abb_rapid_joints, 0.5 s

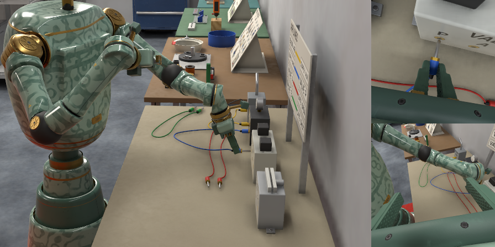R joints 59 36 -18 106 -100 111 -80, 429 -128 390, -14 90 -40, 97 21 13, 110. L joints 60 8 -52 64 56 -104 95, 631 124 52, 36 15 -92, 39 -92 0, 14. Torso joints 342. Base. Camera 1245 -1532 851, -41 83 -37, 90 44 0
T_ROB_R: MoveAbsJ [58.7,35.8,-18.1,105.6,-99.7,110.5,-80.0], vmax, fine, tool0;
T_ROB_R: g_MoveTo 110.0;
T_ROB_L: MoveAbsJ [59.6,8.0,-51.9,63.9,55.6,-104.3,95.0], vmax, fine, tool0;
T_ROB_L: g_MoveTo 13.5;
Set_torso [341.7];
Set_base [0.0,0.0,0.0];

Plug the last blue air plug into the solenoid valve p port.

T_ROB_L: MoveAbsJ [61.1,7.3,-51.9,60.2,54.9,-101.6,92.5], vmax, fine, tool0;
T_ROB_L: g_MoveTo 0.4;
Set_base [0.2,0.0,0.0];
